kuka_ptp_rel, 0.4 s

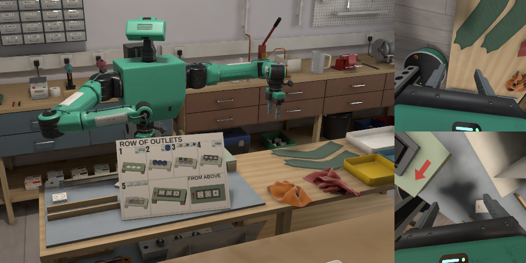R joints 82 44 -81 122 86 -96 27, 473 -160 127, 1 0 -100, 77 -63 1, 98. L joints 85 88 -72 115 -84 101 -67, 436 501 212, 1 -1 -100, 100 -8 1, 64. Torso joints 599. Base. Camera 2071 -631 942, -84 37 -39, 41 91 0

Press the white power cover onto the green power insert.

R: PTP_REL {A1 -1.44, A2 15.60, A3 0.83, A4 0.87, A5 0.50, A6 2.04, A7 3.05}
